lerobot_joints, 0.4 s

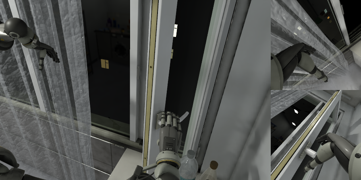R joints 38 47 62 86 85 -91 -35, 389 -611 1433, 86 29 -42, 43 5 90, 81, tips 13 -10 103, 18 89 104, 3 89 105, -11 90 102, -24 88 86. L joints 130 13 -85 79 -88 96 -114, 496 -41 1519, 0 0 -100, -100 0 0, 81, tips 13 10 103, 18 -89 104, 3 -89 105, -11 -90 102, -24 -88 86. Torso joints 381. Camera -76 -704 1849, 80 33 -50, 39 -92 2
{"right_j1.pos": 37.7, "right_j2.pos": 46.8, "right_j3.pos": 62.4, "right_j4.pos": 85.8, "right_j5.pos": 84.6, "right_j6.pos": -90.9, "right_j7.pos": -34.5, "right_grip.pos": 100, "right_thumb_x.pos": 12.6, "right_thumb_y.pos": -10.3, "right_thumb_z.pos": 103.3, "right_index_x.pos": 17.7, "right_index_y.pos": 89.0, "right_index_z.pos": 104.3, "right_middle_x.pos": 3.3, "right_middle_y.pos": 89.5, "right_middle_z.pos": 105.3, "right_ring_x.pos": -10.5, "right_ring_y.pos": 89.9, "right_ring_z.pos": 102.2, "right_little_x.pos": -23.7, "right_little_y.pos": 87.9, "right_little_z.pos": 85.8, "left_j1.pos": 130.3, "left_j2.pos": 12.7, "left_j3.pos": -85.2, "left_j4.pos": 78.7, "left_j5.pos": -87.8, "left_j6.pos": 96.1, "left_j7.pos": -113.7, "left_grip.pos": 100, "left_thumb_x.pos": 12.7, "left_thumb_y.pos": 10.3, "left_thumb_z.pos": 103.3, "left_index_x.pos": 17.8, "left_index_y.pos": -89.0, "left_index_z.pos": 104.3, "left_middle_x.pos": 3.3, "left_middle_y.pos": -89.5, "left_middle_z.pos": 105.3, "left_ring_x.pos": -10.6, "left_ring_y.pos": -90.1, "left_ring_z.pos": 102.1, "left_little_x.pos": -23.6, "left_little_y.pos": -87.9, "left_little_z.pos": 85.7, "t1.pos": 380.9}

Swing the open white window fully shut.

{"right_j1.pos": 37.8, "right_j2.pos": 46.8, "right_j3.pos": 61.0, "right_j4.pos": 84.0, "right_j5.pos": 84.8, "right_j6.pos": -90.6, "right_j7.pos": -40.5, "right_grip.pos": 100, "right_thumb_x.pos": 12.5, "right_thumb_y.pos": -10.3, "right_thumb_z.pos": 103.3, "right_index_x.pos": 17.8, "right_index_y.pos": 89.0, "right_index_z.pos": 104.3, "right_middle_x.pos": 3.3, "right_middle_y.pos": 89.5, "right_middle_z.pos": 105.3, "right_ring_x.pos": -10.6, "right_ring_y.pos": 89.9, "right_ring_z.pos": 102.2, "right_little_x.pos": -23.7, "right_little_y.pos": 87.8, "right_little_z.pos": 85.8, "left_j1.pos": 130.3, "left_j2.pos": 12.7, "left_j3.pos": -85.2, "left_j4.pos": 78.7, "left_j5.pos": -87.8, "left_j6.pos": 96.1, "left_j7.pos": -113.7, "left_grip.pos": 100, "left_thumb_x.pos": 12.7, "left_thumb_y.pos": 10.3, "left_thumb_z.pos": 103.3, "left_index_x.pos": 17.8, "left_index_y.pos": -89.0, "left_index_z.pos": 104.3, "left_middle_x.pos": 3.3, "left_middle_y.pos": -89.5, "left_middle_z.pos": 105.3, "left_ring_x.pos": -10.6, "left_ring_y.pos": -90.1, "left_ring_z.pos": 102.1, "left_little_x.pos": -23.6, "left_little_y.pos": -87.9, "left_little_z.pos": 85.7, "t1.pos": 380.9}
